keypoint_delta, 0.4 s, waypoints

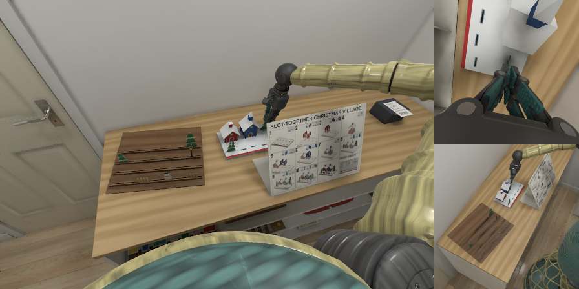R 251 637 731, -8 100 5, -27 -7 96, 2. Base. Head -24 49. Camera 741, 0 75 66, 100 0 0

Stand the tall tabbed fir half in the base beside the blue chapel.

R479505515521500490523504482 B500500500
